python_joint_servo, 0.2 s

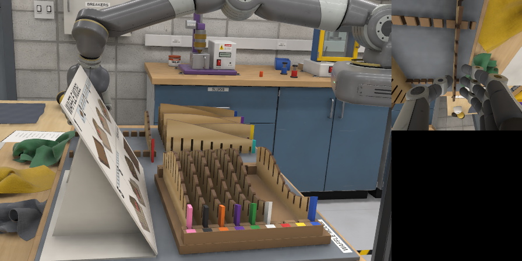R joints -13 76 19 35 -66 80 -12, 848 161 98, 23 -31 -92, 91 40 9, 16, tips 0 -21 176, 30 19 178, 0 18 178, -30 18 178. Torso joints 863. Base. Camera 275 1353 428, 19 -94 -27, -98 -21 5
arm.servo_j([-0.232, 1.322, 0.325, 0.616, -1.155, 1.403, -0.216])
arm.gripper.move(0.016)
arm.move_thumb(0.000, -0.021, 0.176)
arm.move_index(0.030, 0.019, 0.178)
arm.move_middle(0.000, 0.018, 0.178)
arm.move_ring(-0.030, 0.018, 0.178)
torso.move(0.863)
base.move(0.000, 0.000, 0.000)

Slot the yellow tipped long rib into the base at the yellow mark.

arm.servo_j([-0.234, 1.343, 0.322, 0.616, -1.152, 1.385, -0.200])
